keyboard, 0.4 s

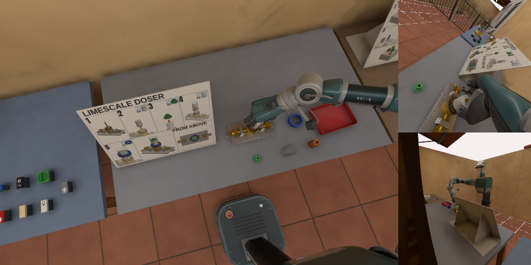R 208 720 240, -2 100 0, -97 -2 -24, 22, tips 15 28 124, 24 64 125, 6 66 125, -10 43 55, -22 42 51. Base. Camera 832, -1 96 27, 100 1 0

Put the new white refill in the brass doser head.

> f8 x15
